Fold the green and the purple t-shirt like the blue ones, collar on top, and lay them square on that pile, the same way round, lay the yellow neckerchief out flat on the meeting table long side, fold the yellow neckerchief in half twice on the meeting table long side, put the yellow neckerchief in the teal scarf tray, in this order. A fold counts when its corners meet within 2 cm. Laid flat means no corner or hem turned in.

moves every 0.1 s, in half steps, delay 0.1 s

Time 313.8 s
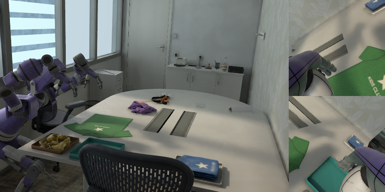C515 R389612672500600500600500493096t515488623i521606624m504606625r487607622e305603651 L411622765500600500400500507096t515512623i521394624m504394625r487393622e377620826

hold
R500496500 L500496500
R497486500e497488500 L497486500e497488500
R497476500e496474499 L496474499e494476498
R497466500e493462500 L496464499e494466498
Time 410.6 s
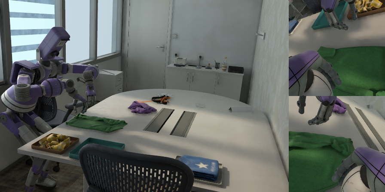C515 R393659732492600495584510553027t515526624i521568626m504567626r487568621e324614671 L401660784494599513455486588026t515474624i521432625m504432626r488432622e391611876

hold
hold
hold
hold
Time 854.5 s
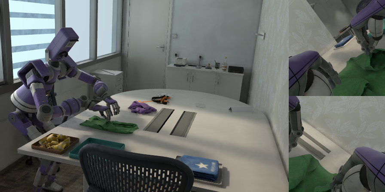C515 R444674743547588493587453487000t513545623i521549625m504548626r488547622e348653695 L449675777530590468438544565030t515476625i521431626m504430626r488430622e397639880

hold
hold
hold
R502494494499492504500 L498502499498498499500r500499500
R504486488500486507500 L495502497498496499500
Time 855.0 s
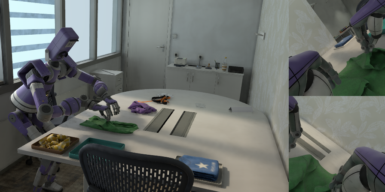C515 R444674743546589494588454488000t513545624i521549625m504548626r488547622e348653694 L449675777531590468438544564030t515476625i521431626m504430626r488430622e397639880

R504476481500478507500 L491502491498494496500
R503472478500472510500 L491502489496492495500
R503472478499472512500 L492504487496492495500e495518487
R505472476499472512500 L493506485496490495500
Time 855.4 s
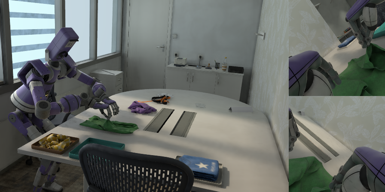C515 R445669739540592501591460504000t513545624i521549625m504548626r488547622e347645687 L448676776535588468436547560030t515476625i521431626m504430626r488429622e395642879

R503476475499472512500 L492506484496490495500
R503476475499470512500 L491508481496490495500
R503480475500470510500 L491508479496488495500
R504484473499470509500t502498501i500498499m500501500r500502500 L487508476496486495500
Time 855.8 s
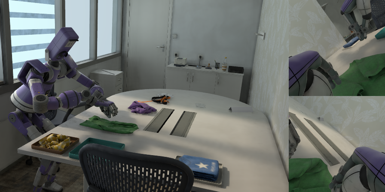C515 R445664734531595507591468525000t513545623i521550625m504547625r488547622e347633681 L446677772540586468433551554030t515476625i521431626m504430626r488429622e394648875

R504486473496470509500i499500500m500503500r500504500 L487508474496484495500
R503486478497472508500t502500500i499499499 L490512473496484495500
R502488484499474509500t502506498i499495498m500500499 L494518474498486496500
R502490487498476506500t502511496i499491497m501497498 L499520477498488496500
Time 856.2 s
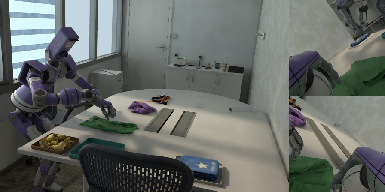C515 R446661729523597511585474545000t514544624i521552626m504550625r488551622e348625678 L444679766547583471429555544030t515476625i521431626m504430626r488429622e391657867

R502494494500484503500t503516494i499489496m501496498 L503520485498490496500
R500496497500490500500t503513495i499490496e503494500 L507520490498492496500
Rt502509497i499492497m500497499e501492498 L505514493
Rt502509496m500497498
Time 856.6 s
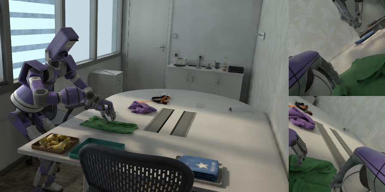C515 R446660727520597513580476554000t514546624i521552626m504550625r488551622e349623678 L445684763551582473428558538030t515476625i521431626m504430626r488429622e388662861

hold
hold
Rt503513495i499489496m500496498
Rt503515494i499488495
Rt503513495i499489496
Rt503511496i499491496m501497498
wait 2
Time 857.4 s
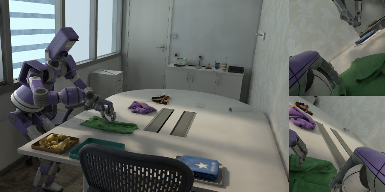C515 R446660727520597513580476554000t513546623i521552626m504550625r488551622e349622678 L445684763551582473428558538030t515476625i521431626m504430626r488429622e388662860

Rt503516493i499487495m501495497
Rt504517492
Rt504516493
Rt503515494
hold
Rt503514494i499487495
Rt503513494i499488495
Rt503513495m500495498
Rt503514494
Rt503515493i499487494
Rt503513494i500488495
Rt504514494m500495497
Rt504517493i499486495m500494497
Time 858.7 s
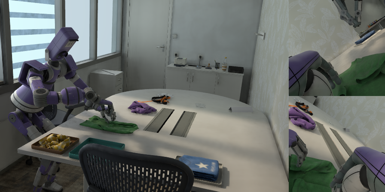C515 R446660727520597513580476554000t513547623i521552626m504550625r488551622e349622678 L445684763551582473428558538030t515476625i521431626m504430626r488429622e388662860

hold
Rt503512495i498489495m501496497
Rt503505498i499493497m501498499
Rt503508497i499492497m501497499
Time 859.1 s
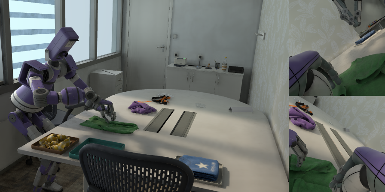C515 R446660727520597513580476554000t513547623i521551626m503550625r488551622e349622678 L445684763551582473428558538030t515476625i521431626m504430626r488429622e388662860

Rt503515494i498488495m500494498
Rt503514494m500494497
Rt503510496i499490496m500496497
Rt503508497i499491497m501497498
Rt503510496i499490496m501496498
Ri498490496
Rt503508496i498491496m501496498
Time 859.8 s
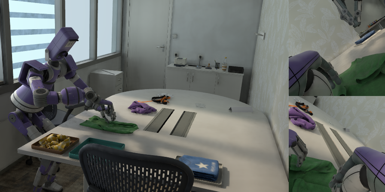C515 R446660727520597513580476554000t514547623i522551626m504550625r488551622e349622678 L445684763551582473428558538030t515476625i521431626m504430626r488429622e388662860

Rt503510496i498491496
Rt503513494i498489495m500495497
Rt504517492i498486494m500494496
Rt504517492
Rt504517492m501494497
Ri499485494
L501502498
Rt504516493i499486494 L502504494500498500500
Rt504514494i499487495m501494497 L506506492500496500500
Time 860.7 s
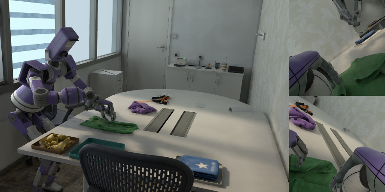C515 R446660727520597513580476554000t513548622i521551626m504551625r488551622e349622678 L445684763551582473428558538030t515476625i521431626m504430626r488429622e388662860

Ri499488495 L510504493500494500500e508502486
Rt504513494 L511502495
Rt503512495i498490495m500495497 L514500498
Rt503514494i497489495 L514500498
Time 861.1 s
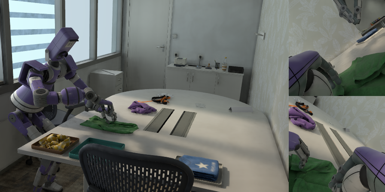C515 R446660727520597513580476554000t514548622i523550626m504550625r488551622e349623678 L447685761552582475427558536030t515476625i521431626m504430626r488429622e389663857

Rt503515493i497488495m501494497 L513500499t500501499
Rt504516492i498487494 L508502499
Rt504515493i499486494
Rt504515493 L500500500
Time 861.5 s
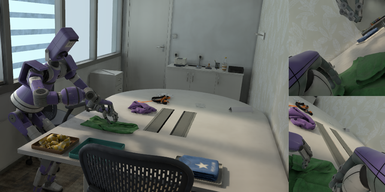C515 R446660727520597513580476554000t514549622i523550625m504551625r488551622e349623678 L450685761552582475427558536031t515476624i521431626m504430626r488429622e389663856

Rt503516493
Rt503516493
Rt503515493i496489495 Li500501500m500502500r500501500
Rt503513494i496490496 L502500501t500496501i500506500m500506500r500505500
L503500500r500505500
Rt503512494m500494497 L506502499t500495500i500506500m500506499r500506500
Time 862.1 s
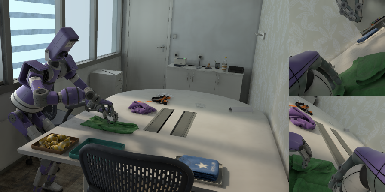C515 R446660727520597513580476554000t514549622i524550625m504551625r488551622e349623678 L450685761552582474427558536028t515476624i521432626m504433626r488431622e389663857

Rt503511495i497489495 L506502499t500494500i500506500m500506500r500506500
L506502499t500494500i500506500m500506500r500506500
Rt503512495 Lt500495500i500506500m500505500r500506500
Rt504514494i497489495 L503502500t500494500i500506500m500506500r500506500
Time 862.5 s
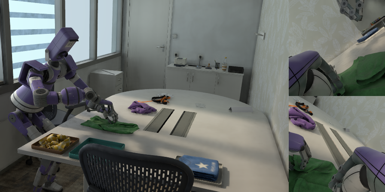C515 R446660727520597513580476554000t513548622i522550625m504551625r488551622e349623678 L451686761552582474427558536013t515469625i521441626m504441626r488439622e390662856

Lt500494500i500507500m500506500r500506500
Ri498488495 Lt500494499i500507499m500506499r500506500
Lt500494499i500508498m500506499r500506500
Rt504513494 Lt500493499m500506499r500506500
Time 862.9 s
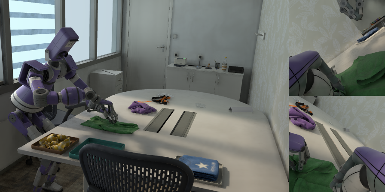C515 R446660727520597513580476554000t513549622i520552626m503551625r488551622e349623678 L451686761552582474427558536000t515463625i521448626m504448626r487447622e390662856

Rt504512495i499488495 Lt500496499i500503499m500501499
Lt501486496i499508497m500504498r500503499
Lt502477491i498513494m501507496
Lt503472489i498515493m501509496
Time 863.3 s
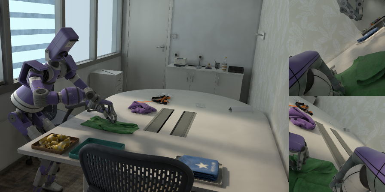C515 R446660727520597513580476554000t513549622i521551626m503551625r488551622e349623678 L451686761552582474427558536000t514463625i522450625m504449626r487453622e390662856

hold
hold
L497492500500500503500
L497486500502502504500
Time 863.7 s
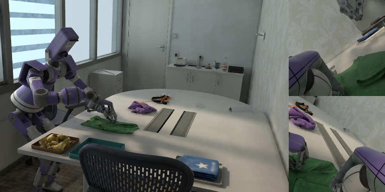C515 R446660727520597513580476554000t513549622i521551626m503551625r488551622e349623678 L451686761552582474427558536000t512463625i519451625m504450626r487453621e390662856

L499478502502504504500
L499474502502506504500
L502470504504510505500
L504468505504512508500
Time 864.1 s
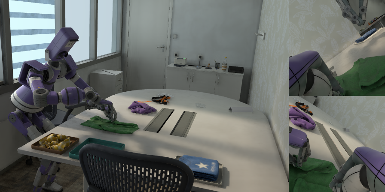C515 R446660727520597513580476554000t513549622i521551626m503551625r488551622e349623678 L451681761549583474426555539000t512463625i519452625m504450626r487453621e392660857

L506470509504514508500e528460522
L507472510504516508500
L509478509504512508500
L508484506504508505500
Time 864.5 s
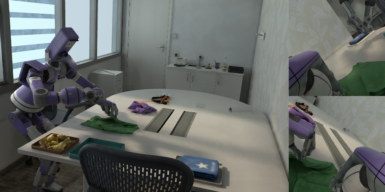C515 R446660727520597513580476554000t513549622i521551626m503551625r488551622e349623678 L452675763541587473428550548000t512463625i519452625m504450626r487453621e397652862

L507490505
L503496502500502500500
L500500500
hold
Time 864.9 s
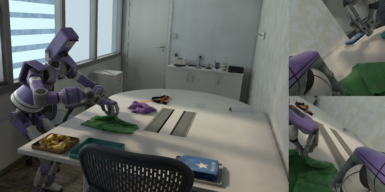C515 R446660727520597513580476554000t513549622i521551626m503551625r488551622e349623678 L453673764538588472429547552000t512463625i519452625m504450626r487453621e399649863

hold
hold
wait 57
R493508503501502498500
R485516504502504497500t504506497i500494497m501499498r499503500
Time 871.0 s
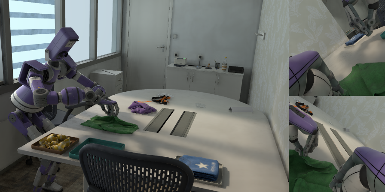C515 R445660727521597513580476554000t513549622i521551626m503551625r488551622e349623678 L453673764538588472429547552000t513463625i519453624m504451626r487453621e399649863

R477524505505504493500t503490501i500506500m500510501r499511500
R474530506506504492500t502477503i500516501m500515501r500516500
R473532508507506490500t502475503i501517500m500518501r501511499
R473532508507506490500i500512499m500511499r500509500
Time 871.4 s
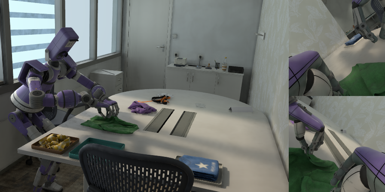C515 R441665729526595516581470550014t515534624i521562626m504563626r487564622e344625676 L453673764538588472429547552000t513464625i519453624m504451626r487453621e399649863

R474534509507506490500
R479536509506506487500i499502500
R477538508508508486500
R477536508508508486500
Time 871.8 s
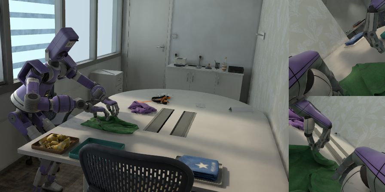C515 R436673731535592519580460545032t515523624i521570625m504571625r487570622e336630675 L453673764538588472429547552000t513463625i519453624m504451626r487453621e399649863

R480536511506506487500
R489536509507506490500
R497532505505504493500
R503524502
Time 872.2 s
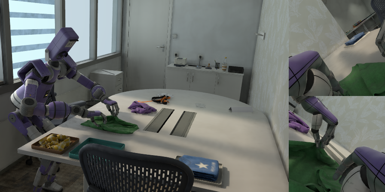C515 R432681733544587522578451538033t515523625i521570625m504571625r487570622e329638676 L453673764538588472429547552000t513464625i519453624m504451626r487453621e399649863

R504514501
hold
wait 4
R500500503
R504500505
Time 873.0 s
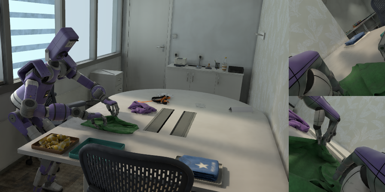C515 R433683733544587522578451538033t515523625i521570625m504571625r487570622e329641678 L453673764538588472429547552000t513464625i519453624m504451626r487453621e399649863

R507502507
R510502507
R511502508
R511502508
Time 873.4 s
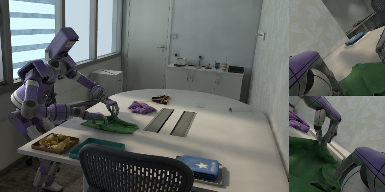C515 R434683734544587522578451538033t515523625i521570625m504571625r487570622e330642679 L453673764538588472429547552000t513464625i519453624m504451626r487453621e399649863

R508502506
R505500503
R503500502
hold
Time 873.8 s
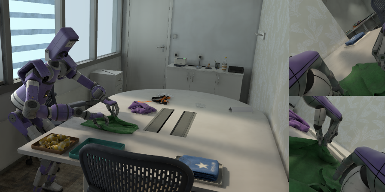C515 R436684736544587522578451538033t515523625i521570625m504571625r487570622e332643680 L453673764538588472429547552000t513464625i519453624m504451626r487453621e399649863

hold
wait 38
R503500500t500504500i500497500m500498500r500496500
Rt500506500i500495500m500495500r500494500
R504502501t500506500i500495500r500494500
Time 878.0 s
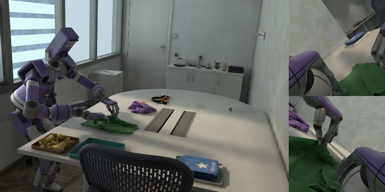C515 R437684736544587522578451538031t515524625i521570625m504570625r487570622e332643680 L453673764538588472429547552000t512464625i519453624m504451626r487453621e399649863

R506502502t500505500i500495500m500495500r500494500
R508502503t500504500i500495500m500495500r500494500
R506502502t500504500i500495500m500495500r500494500
Rt500505500i500495500m500495500r500494500
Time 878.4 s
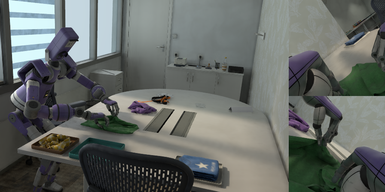C515 R438684736544587522578451538018t515531625i521563625m504564625r487561622e334643680 L453673764538588472429547552000t512464625i519453624m504451626r487453621e399649863

Rt499505500i500495500m500495500r500494500
R500500500t499505500i500494500m500495500r500494499
Rt500505500i500494500m500495500r500494499
Rt500505500i500494500m500495500r500494500
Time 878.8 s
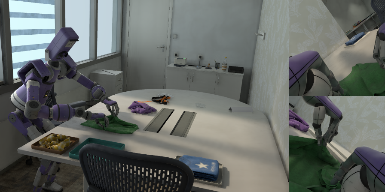C515 R438684736544587522578451538005t515537625i521556626m504557625r487553622e334644681 L453673764538588472429547552000t512464625i519453624m504451626r487453621e399649863

Rt500506500i500494499m500495500
Rt500507499i500493498m500495500
Rt500508499m500494500
Rt501508497m501498499
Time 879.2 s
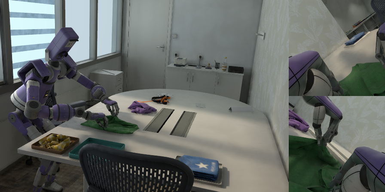C515 R438684736544587522578451538000t515539626i521552626m504552626r487548622e334644681 L453673764538588472429547552000t512464625i519453624m504451626r487453621e399649863

Rt502518494i499489496m501496497
Rt503526490i498484494m501493496
R500498500t503528488i497483493m501492496
R502492501
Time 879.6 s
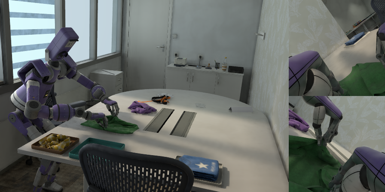C515 R438684736544587522578451538000t515541626i523550626m504551626r487548622e334644681 L453673764538588472429547552000t512464625i519454624m504451626r487453621e399649863

R504484501i495486494
R504476501i494489495
R506470502499498502500
R508468506499496502500t504526489i497487494
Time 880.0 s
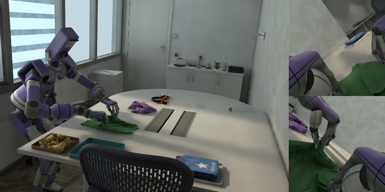C515 R439680736544587522578451538000t513542625i520549625m505552626r487548622e335642680 L453673764538588472429547552000t512464625i519454624m504451626r487453621e399649863

R507470507498496503500i500485494
R506476509499496504500m500490495
R503484510e514484498
R503492507i497493497
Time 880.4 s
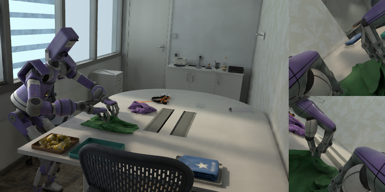C515 R440674738541588522578453541000t513545624i522541622m505555627r487548622e338638679 L453673764538588472429547552000t512464625i519454624m504451626r487453621e399649863

R502498501
hold
hold
Ri499492496
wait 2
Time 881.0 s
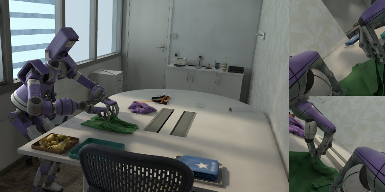C515 R441674739541588522578453541000t510545624i518544623m504555627r487548622e339637679 L453673764538588472429547552000t512464625i519454624m504451626r487453621e399649863

hold
hold
R500500500499500502500
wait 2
R499492494500498500500 L498502496502504501500
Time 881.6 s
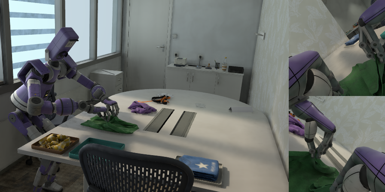C515 R441674738541589522578454541000t509545624i518543623m504555628r487548622e339637679 L453673764538588472429547552000t512464625i519454624m504451626r487453621e399649863

R496484488499494502500 L496506488500510503500
R497478480498492503500 L496508482502514504500
R497478480498492503500 L495510479503518502500
R496482485498492503500 L495512477503516502500
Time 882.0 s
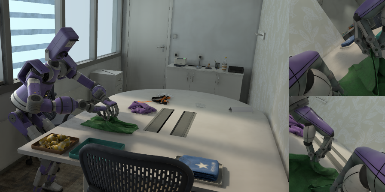C515 R440671736539589523577455544000t509545624i518543623m504556628r487548622e339632677 L452674761535589471432546557000t512464625i519454624m504451626r487453621e400648863

R498488489499494502500 L493516475500510503500
R499492492500494500500 L493518475499506502500
R499494494 L493522475500506500500
R501496496500496500500 L493522478
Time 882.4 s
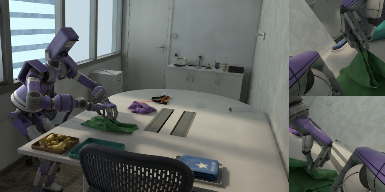C515 R439668734537590524575456549000t509545624i518543623m504556628r487548622e339627675 L450677756531590469436544563000t512464625i519454624m504451626r487453621e401648860

L494524484500502500500
L495522489
L495518494
L498510496
